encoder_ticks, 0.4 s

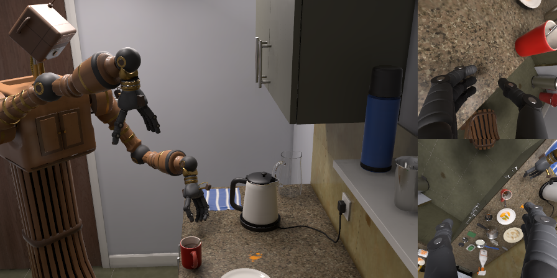R joints 110 -20 4 7 -113 -68, 681 2 556, 0 0 -100, 0 100 0, 126, tips 0 -75 145, 23 74 147, 0 74 147, -23 74 147. L joints 10 24 92 -137 72 -82, 609 319 73, 48 -31 -82, 4 -92 38, 40, tips 0 29 145, 23 -28 147, 0 -28 147, -23 -28 147. Torso joints 877. Camera 1718 -712 986, -66 67 -35, 72 70 -3
3303,1821,2091,2132,764,1270,126,0,-75,145,23,74,147,0,74,147,-23,74,147,2160,2324,3095,492,2868,1114,40,0,29,145,23,-28,147,0,-28,147,-23,-28,147,877

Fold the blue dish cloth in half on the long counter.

3304,1821,2091,2132,764,1270,126,0,-75,145,23,74,147,0,74,147,-23,74,147,2163,2381,3090,469,2986,1263,40,0,30,145,23,-28,147,0,-28,147,-23,-28,147,877
